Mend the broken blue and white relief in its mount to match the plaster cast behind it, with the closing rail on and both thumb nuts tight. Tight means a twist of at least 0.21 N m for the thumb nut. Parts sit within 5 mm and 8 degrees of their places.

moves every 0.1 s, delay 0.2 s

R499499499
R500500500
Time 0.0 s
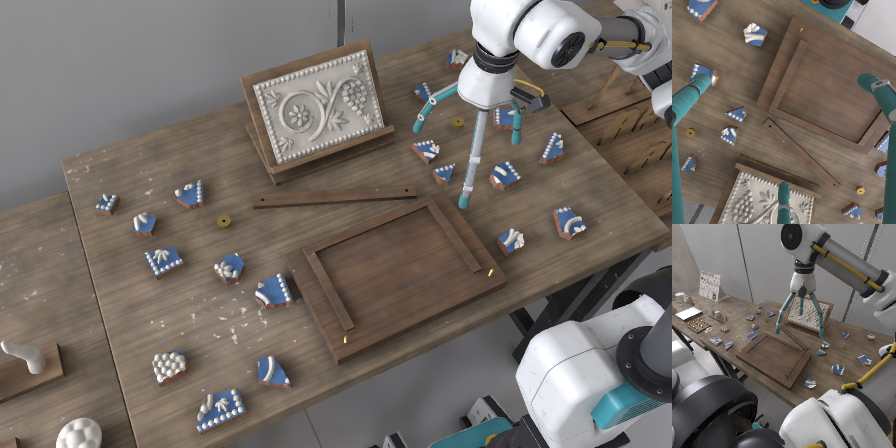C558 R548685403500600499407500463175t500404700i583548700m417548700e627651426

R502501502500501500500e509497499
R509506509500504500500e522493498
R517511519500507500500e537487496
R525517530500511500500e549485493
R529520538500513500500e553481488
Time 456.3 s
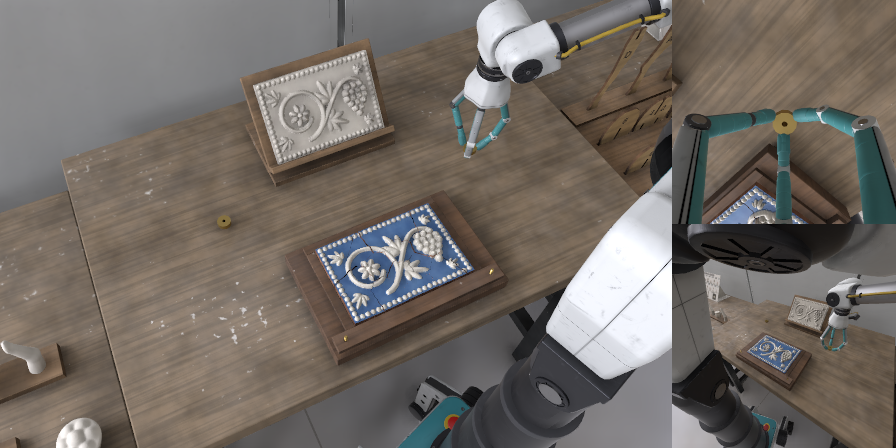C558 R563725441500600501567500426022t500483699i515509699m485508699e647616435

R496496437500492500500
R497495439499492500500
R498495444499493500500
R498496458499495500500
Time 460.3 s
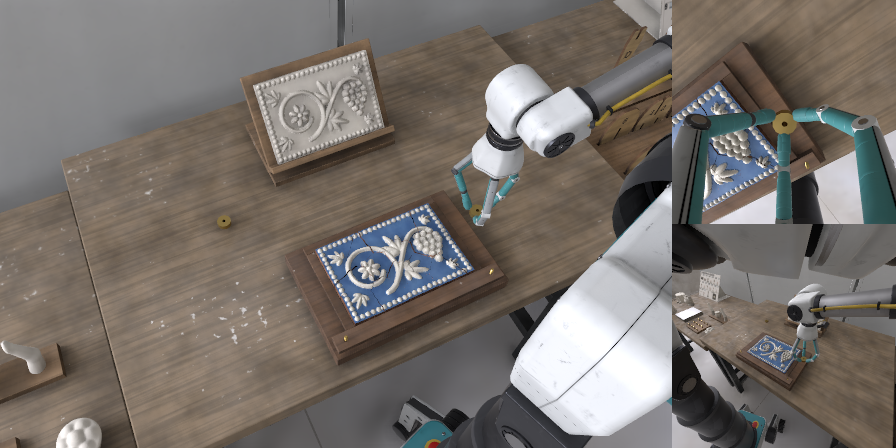C558 R561723403500600500579500439022t500483699i515509699m485509699e644614414

R514498513 B498517499
R514499514 B498518499
R514498514 B499518500
R513499514 B499518500
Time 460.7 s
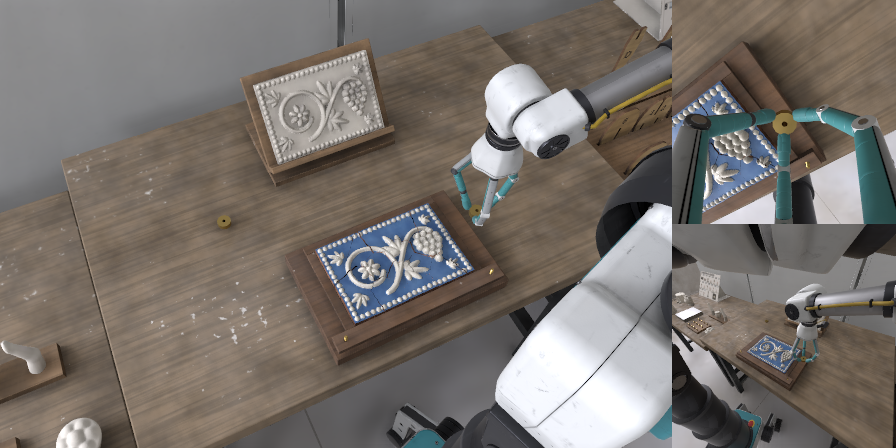C558 R561723403500600500579500439022t500483699i515509699m485509699e643611406

R514498514 B498518500
R515499514 B498519500
R515499514 B498519500
R514499515 B499518500
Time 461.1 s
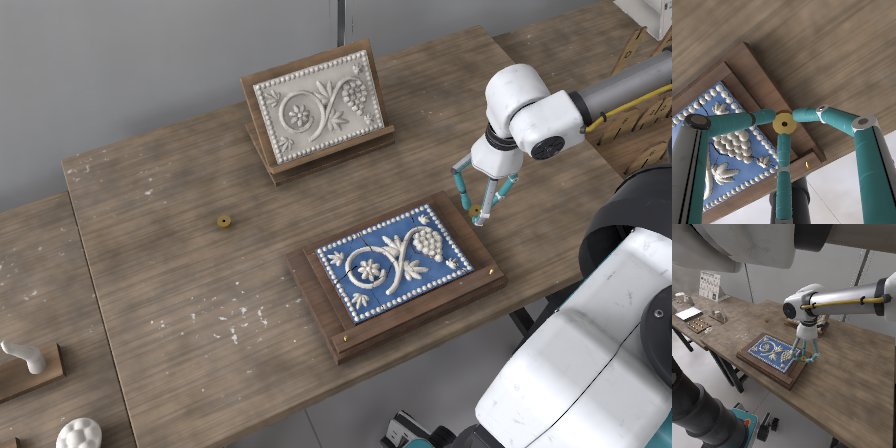C558 R561723403500600500579500439022t500483699i515509699m485509699e642608398

R514499515 B499518500
R515498515 B499518500
R514498514 B498518500
R514498513 B498518500
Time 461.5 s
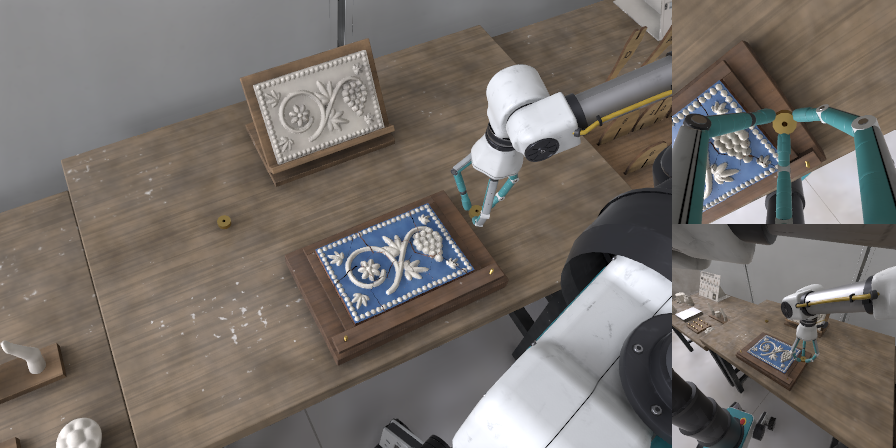C558 R561724403500600500579500439022t500483699i515509699m485509699e640606391

R514499514 B498518500
R514499514 B499518500
R513499513 B499517500
R513498513 B499517500
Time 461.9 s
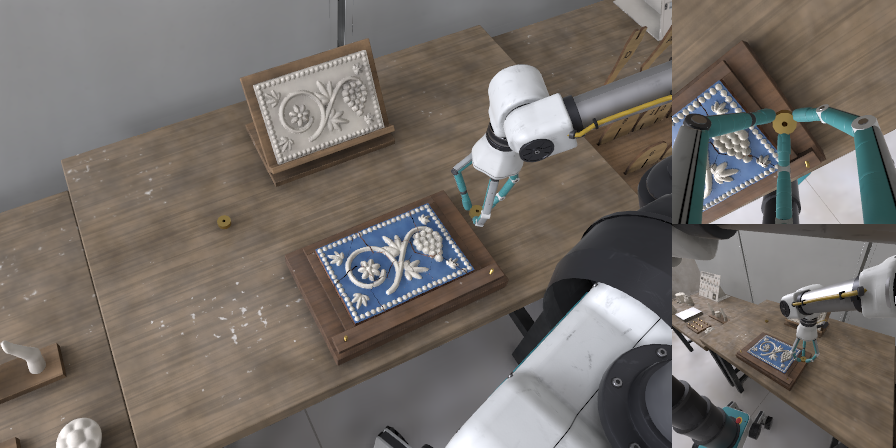C558 R561723402500600500579500439022t500483699i515509699m485509699e638603383

R513498513 B498516500
R513498513 B498516500
R511499512 B499515500
R511499511 B499515500
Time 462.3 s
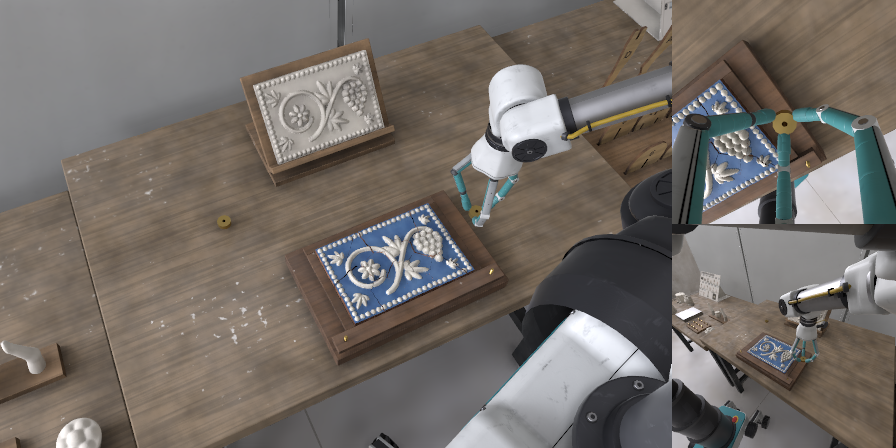C558 R561723402500600500579500439022t500483699i515509699m485509699e635602376

R510499511 B499514500
R511498510 B499513500
R511498510 B499513500
R510499510 B499512500
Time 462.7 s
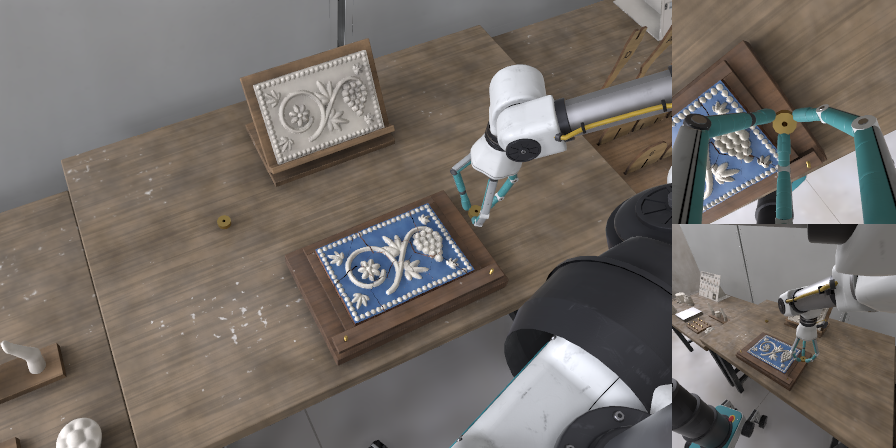C558 R561724402500600500579500439022t500483699i515509699m485509699e632601371

R509499508 B499512500
R508498507 B499511500
R508498507 B499510500
R507498507 B499509500
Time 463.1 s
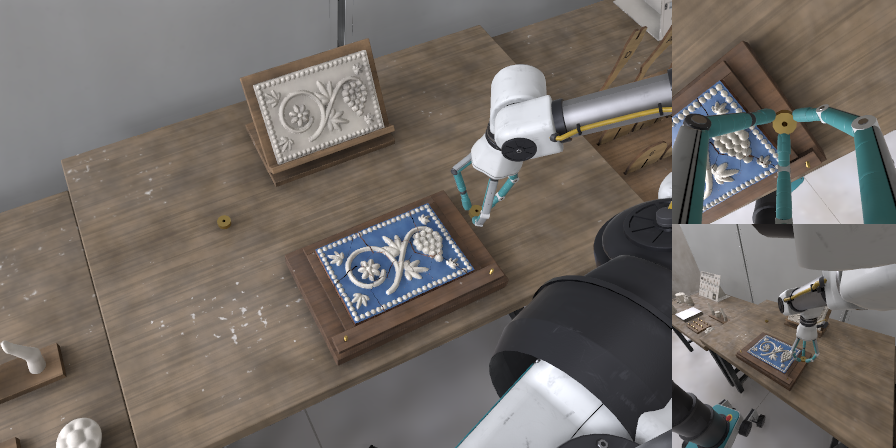C558 R561723403500600500579500439022t500483699i515509699m485509699e629600366

R507499507 B499508500
R506499506 B499508500
R505498504 B500507499
R505498503 B500506499
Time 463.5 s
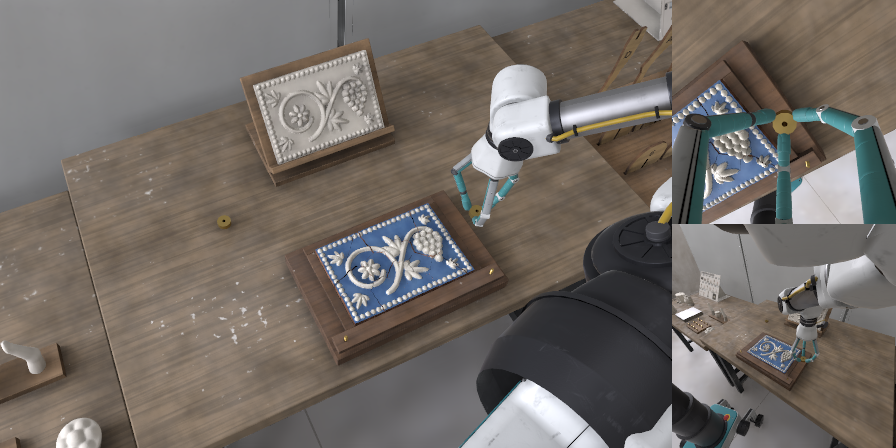C558 R561723403500600500579500439022t500483699i515509699m485509699e627599363

R504498503 B500505500
R504499502 B499504501
R503499502 B499503500
B500502500
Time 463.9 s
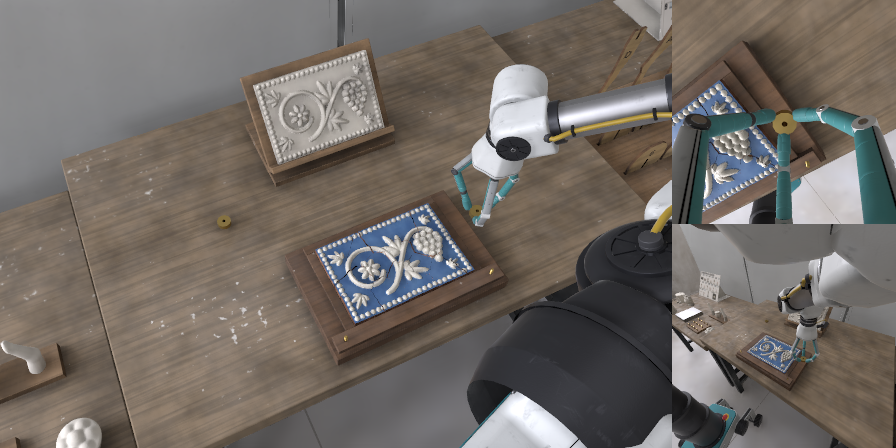C558 R561723402500600500579500439022t500483699i515509699m485509699e626599360

hold
R500499499
hold
hold
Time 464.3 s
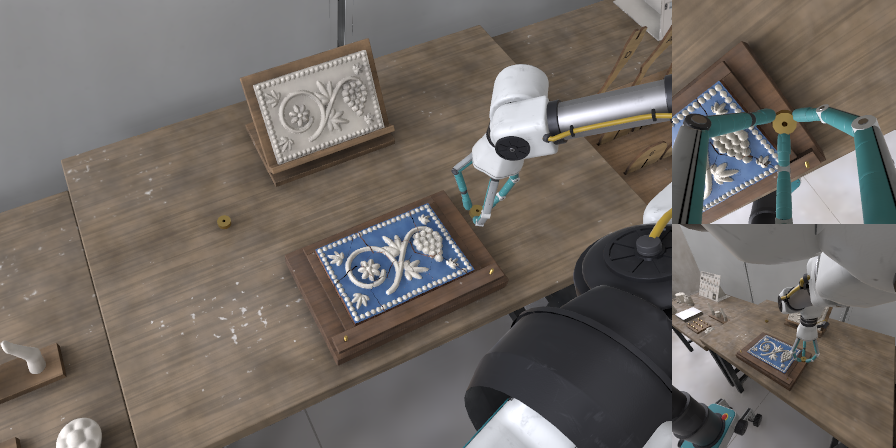C558 R561723403500600500579500439022t500483699i515509699m485509699e625599360

R500498496
R501498491
R504498479
R508498466
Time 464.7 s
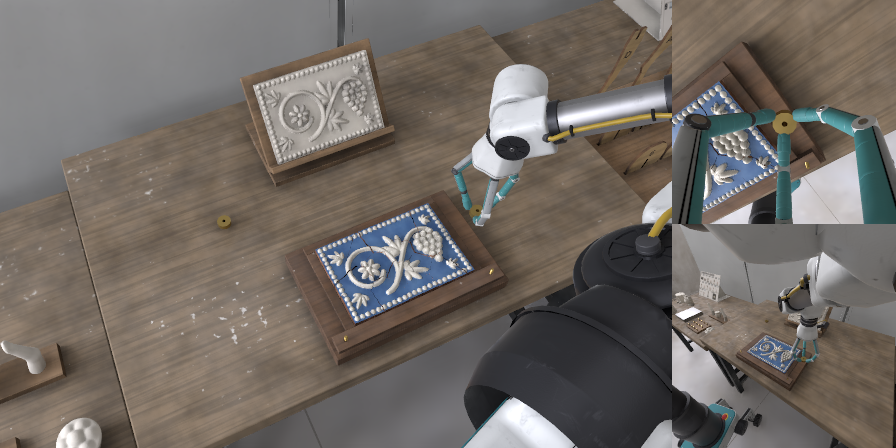C558 R561724403500600500579500439022t500483699i515509699m485509699e625599360

R511498456
R511498453
R510498453
R508498456
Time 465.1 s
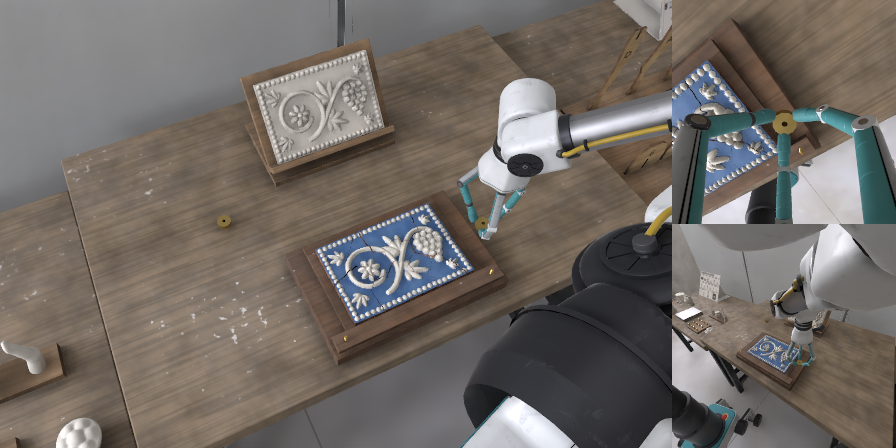C558 R564723394500600501579500439022t500483699i515509699m485509699e628596356

R507499467
R504499480
R502499491
hold
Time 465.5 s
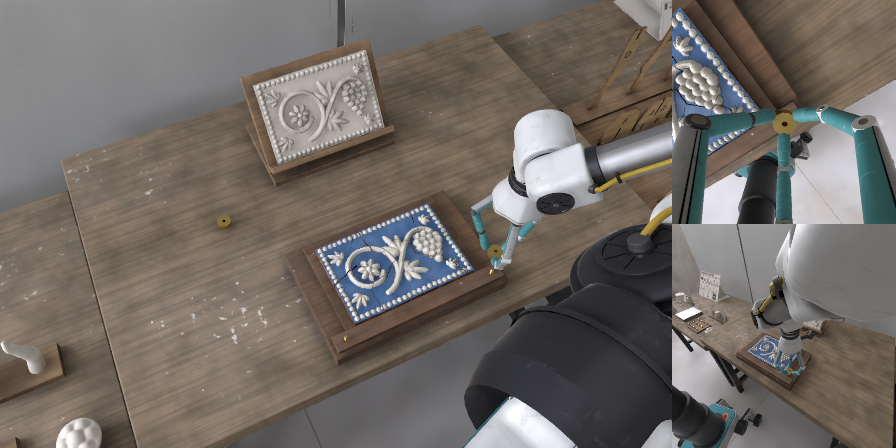C558 R567723379500600501579500439022t500483699i515509699m485509699e632591351

hold
hold
R499503499
R498507499
R499511499
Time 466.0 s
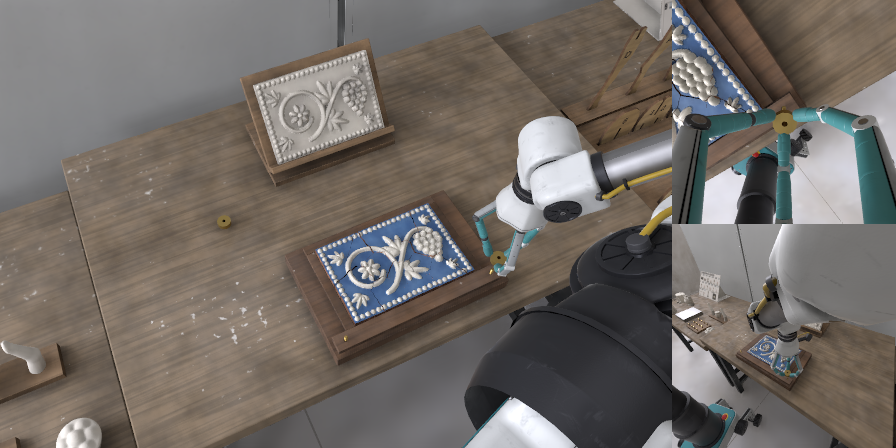C558 R568723377500600500579500439022t500483699i515509699m485509699e633590350

R499512499
R500511499
R500509498
R500506499
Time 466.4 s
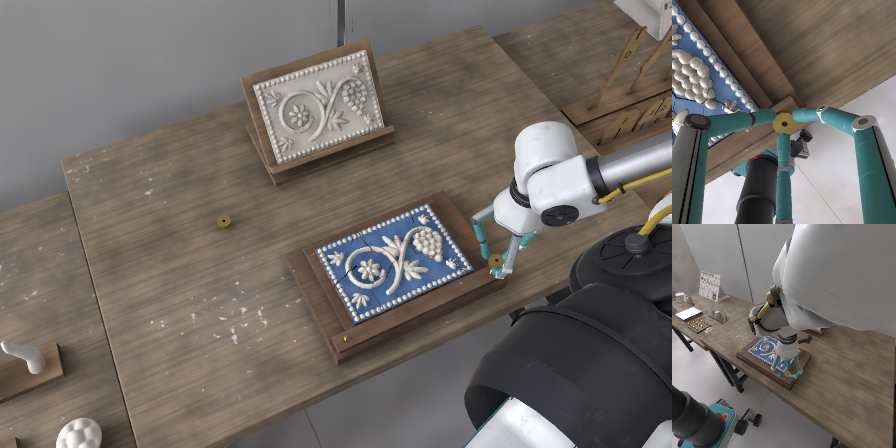C558 R568726377500600500579500439022t500483699i515509699m485509699e631592352

R500503498
hold
hold
R499499499
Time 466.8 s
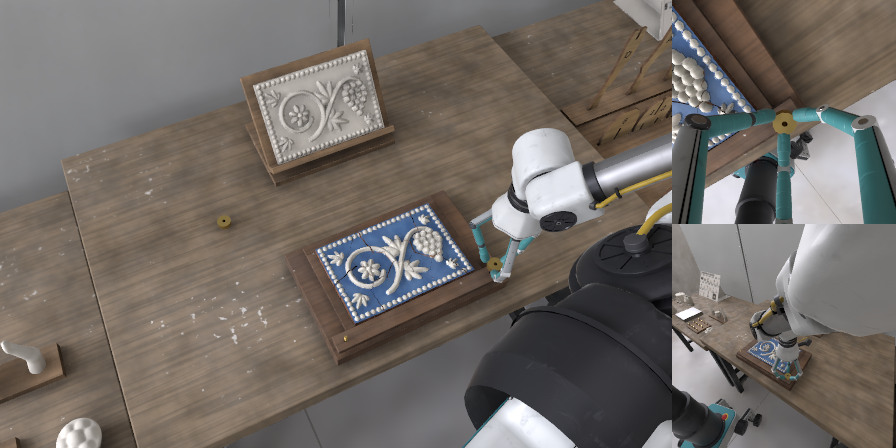C558 R568729377500600500579500439022t500483699i515509699m485509699e630593353

hold
R499499499
hold
hold
R499500498
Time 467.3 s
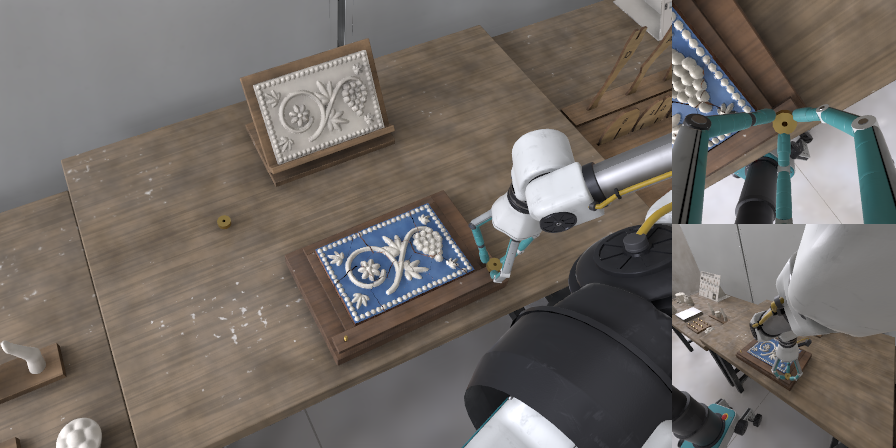C558 R568730377500600500579500439022t500483699i515509699m485509699e630593354

hold
R499501498
hold
R500500498
R500500498
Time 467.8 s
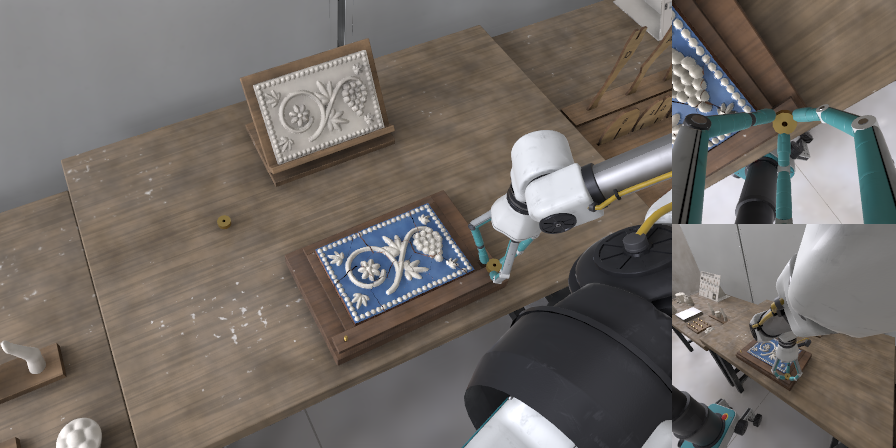C558 R568730377500600500579500439022t500483699i515509699m485509699e630594354

hold
R499500498
hold
hold
Rt501508498i487492496m511496496
